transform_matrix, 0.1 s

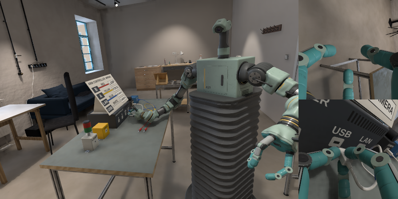R 354 -656 52, 21 -97 -6, -98 -22 4, 15, tips 0 -23 146, 11 -4 144, -11 -4 144. L 465 422 188, 78 -14 -62, 61 -11 79, 46, tips 0 31 147, 26 -15 146, -27 -15 146. Base. Camera 949 618 546, -51 -82 -27, -83 55 -9
right matrix: 0.054 -0.975 0.214 0.354 -0.053 -0.216 -0.975 -0.656 0.997 0.041 -0.063 0.052; gripper: 0.015; thumb: 0.000 -0.023 0.146; index: 0.011 -0.004 0.144; middle: -0.011 -0.004 0.144
left matrix: 0.173 0.607 0.775 0.465 0.985 -0.105 -0.138 0.422 -0.002 0.787 -0.616 0.188; gripper: 0.046; thumb: 0.000 0.031 0.147; index: 0.026 -0.015 0.146; middle: -0.027 -0.015 0.146
base: 0.000 0.000 0.000

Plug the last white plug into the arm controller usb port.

right matrix: 0.056 -0.971 0.230 0.355 -0.052 -0.233 -0.971 -0.659 0.997 0.042 -0.063 0.050; gripper: 0.018; thumb: 0.000 -0.018 0.144; index: -0.014 -0.008 0.128; middle: 0.014 -0.008 0.128
left matrix: 0.173 0.607 0.775 0.465 0.985 -0.105 -0.138 0.422 -0.002 0.788 -0.616 0.188
